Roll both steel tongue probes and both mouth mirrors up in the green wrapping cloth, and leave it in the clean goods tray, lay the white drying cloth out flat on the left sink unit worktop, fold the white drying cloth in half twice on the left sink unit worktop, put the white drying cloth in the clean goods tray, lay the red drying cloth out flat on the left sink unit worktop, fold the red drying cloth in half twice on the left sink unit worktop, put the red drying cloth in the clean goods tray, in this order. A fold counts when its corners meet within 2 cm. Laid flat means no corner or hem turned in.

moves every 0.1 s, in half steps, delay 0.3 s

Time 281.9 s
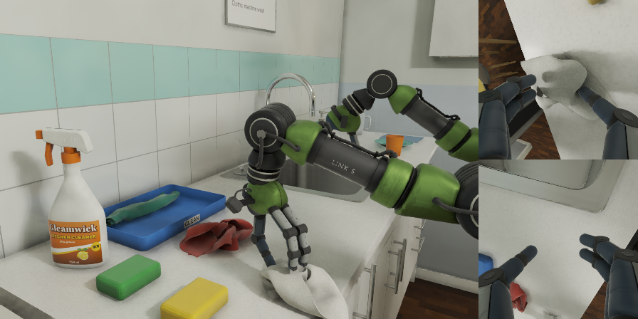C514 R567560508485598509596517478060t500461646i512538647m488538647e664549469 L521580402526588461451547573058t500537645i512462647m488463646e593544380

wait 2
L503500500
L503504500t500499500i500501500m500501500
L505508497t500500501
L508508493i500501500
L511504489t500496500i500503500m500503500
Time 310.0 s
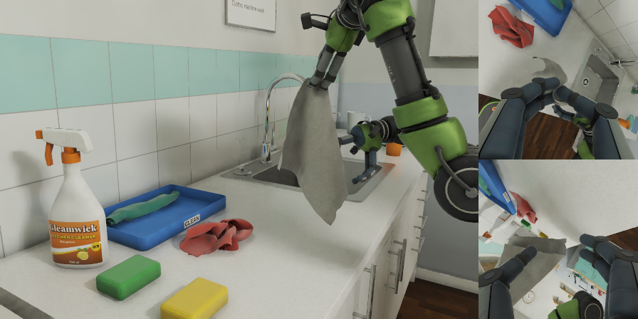C514 R570560485443558442578560482060t500461646i512538647m488538647e685555464 L542505455473584548519456588000t500506641i512494644m488494643e592540390

L501502498501532506500
L501500498503532505500
L501500498503530505500
L501500498501530506500
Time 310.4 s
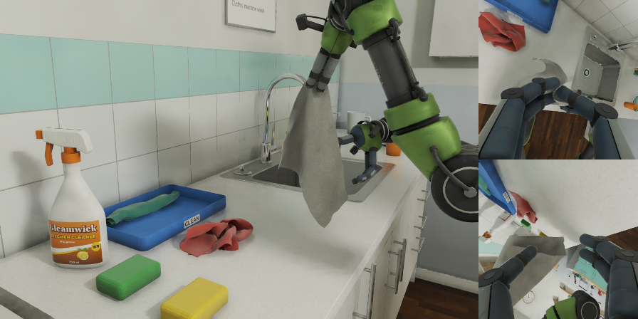C514 R570560485443558442578560482060t500461646i512538647m488538647e685555464 L542506455480583553537457582000t500506641i512494644m488494643e589539389

L502502497501528506500
L500502497501526506500
L500500497502524504500
L501500498502522504500
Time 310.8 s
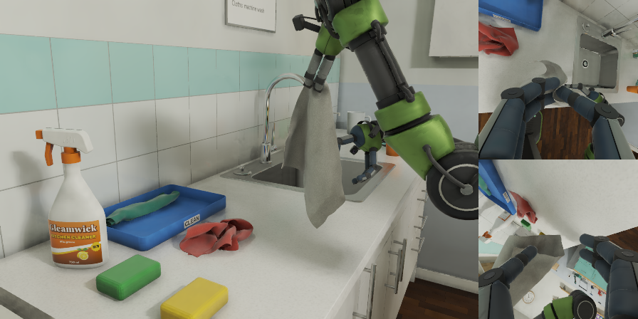C514 R570560485443558442578560482060t500461646i512538647m488538647e685555464 L542506455487582556551457574000t500506641i512494644m488494643e586538388

L501500498500518503500
L503500500500512503500
hold
hold
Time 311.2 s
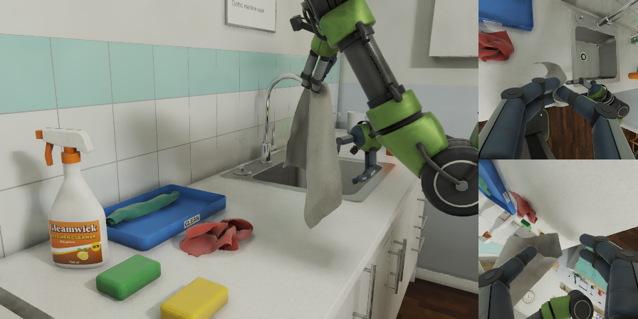C514 R570560485443558442578560482060t500461646i512538647m488538647e685555464 L542507455492581558561458567000t500506641i512494644m488494643e584537388

hold
hold
hold
hold
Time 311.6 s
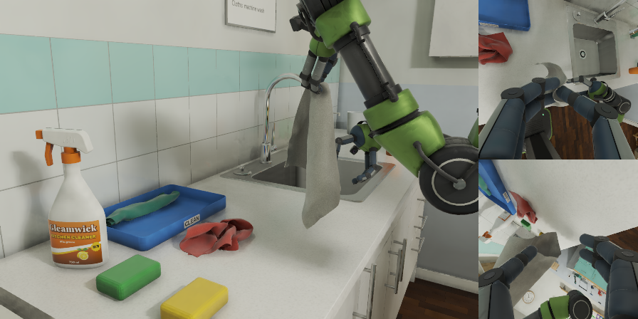C514 R570560485443558442578560482060t500461646i512538647m488538647e685555464 L542507455493581559563458565000t500506641i512494644m488494643e584536388

hold
hold
hold
hold
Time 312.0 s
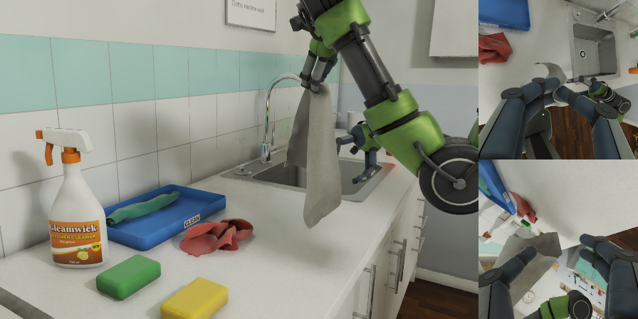C514 R570560485443558442578560482060t500461646i512538647m488538647e685555464 L542507455493581559563458565000t500506641i512494644m488494643e584536388

hold
hold
hold
hold
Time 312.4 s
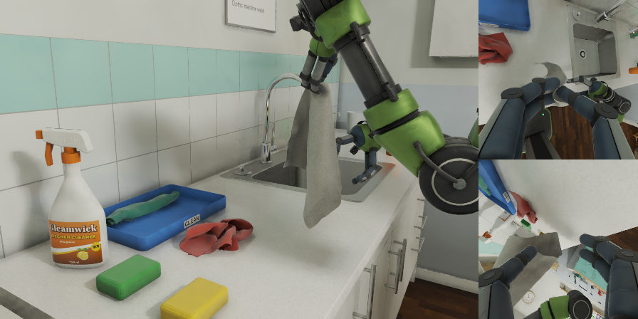C514 R570560485443558442578560482060t500461646i512538647m488538647e685555464 L542507455493581559563458565000t500506641i512494644m488494643e584536388

hold
hold
hold
hold
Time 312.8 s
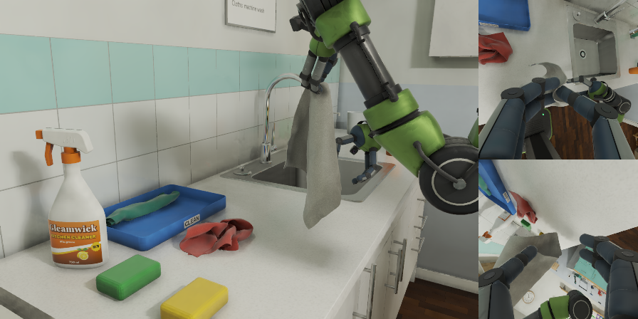C514 R570560485443558442578560482060t500461646i512538647m488538647e685555464 L542507455493581559563458565000t500506641i512494644m488494643e584536388

hold
hold
hold
hold
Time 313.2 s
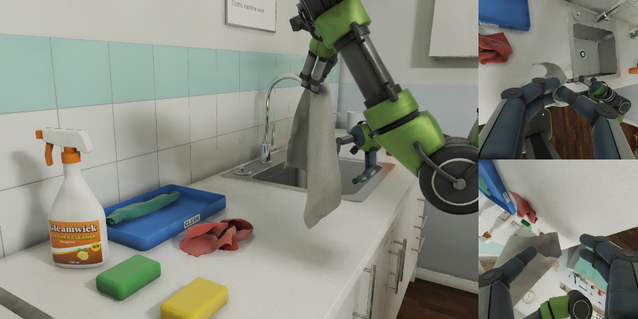C514 R570560485443558442578560482060t500461646i512538647m488538647e685555464 L542507455493581559563458565000t500506641i512494644m488494643e584536388

hold
hold
hold
hold
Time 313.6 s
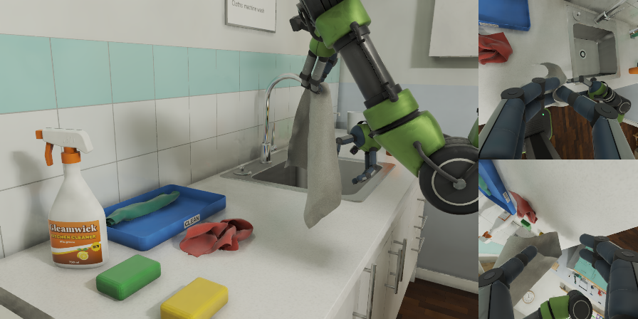C514 R570560485443558442578560482060t500461646i512538647m488538647e685555464 L542507455493581559563458565000t500506641i512494644m488494643e584536388

R501498498498500499500t500501500i500499500m500499500
R493490499497496495500
R480478499495490491500
R463464501491480483500t500504499i500497499m500496499
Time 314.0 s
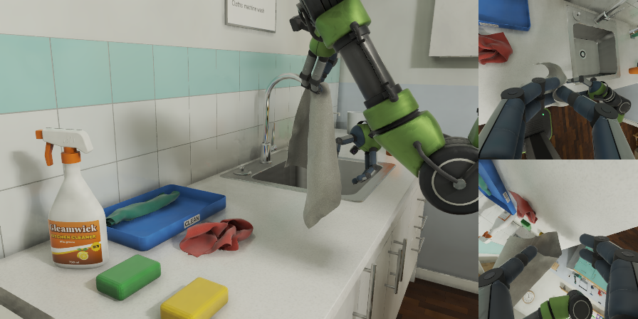C514 R570560485443558442578559482060t500461646i512538647m488538647e685555464 L542507455493581559563458565000t500506641i512494644m488494643e584536388

R449454500487474477500t500503500i500497500m500496500
R442446500487470472500t500505499i500496499m500496499
R437442499485468470500t500510498i500492499m500492499
R437440499486468469500t500502500i500499500m500498500
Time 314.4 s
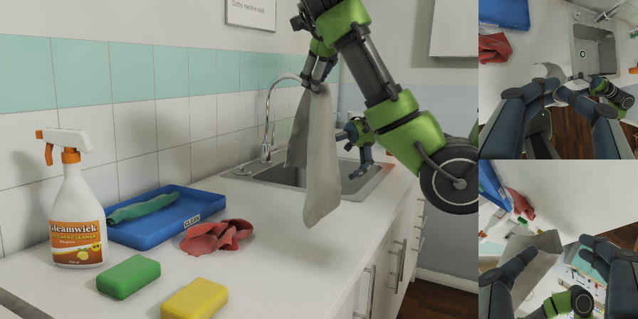C514 R566556485453559435584552486054t500464645i512536646m488535646e676552470 L542507455493581559563458565000t500506641i512494644m488494643e584536388

R439440500485470470500t500506500i500495500m500494500
R450448499487474474500t500498502i500500501m500500501
R460458499491480480500t500499501
R477472500494486488500
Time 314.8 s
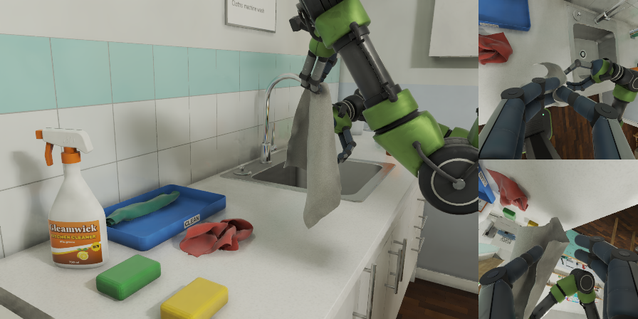C514 R555547485476559423593537498045t500469645i512532646m488530646e656543482 L542507455493581559563458565000t500506641i512494644m488494643e584536388

Rm500501500
hold
hold
hold
